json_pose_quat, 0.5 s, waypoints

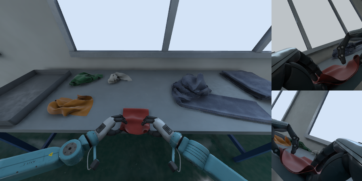R 435 -49 24, 37 64 -67, 68 31 67, 17, tips 15 31 124, 21 62 125, 4 63 126. L 440 63 25, 37 -64 -67, -68 30 -67, 18, tips 15 -31 124, 21 -63 126, 4 -64 125. Base. Head 0 40. Camera 198 0 467, 77 0 -64, 0 -100 0
{"right": {"position": [0.435, -0.049, 0.024], "rotation": [0.013, 0.427, 0.808, 0.405], "gripper": 0.017, "thumb": [0.015, 0.031, 0.124], "index": [0.021, 0.062, 0.125], "middle": [0.004, 0.063, 0.126]}, "left": {"position": [0.440, 0.063, 0.025], "rotation": [0.014, -0.429, 0.806, -0.407], "gripper": 0.018, "thumb": [0.015, -0.031, 0.124], "index": [0.021, -0.063, 0.126], "middle": [0.004, -0.064, 0.125]}, "base": [0.000, 0.000, 0.000], "head": [0.000, 0.699]}

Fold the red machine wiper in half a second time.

{"right": {"position": [0.430, -0.051, 0.020], "gripper": 0.001, "thumb": [0.015, 0.038, 0.124], "index": [0.021, 0.052, 0.126], "middle": [0.004, 0.053, 0.126]}, "left": {"position": [0.435, 0.065, 0.021], "gripper": 0.001, "thumb": [0.015, -0.038, 0.124], "index": [0.021, -0.052, 0.126], "middle": [0.004, -0.054, 0.125]}}
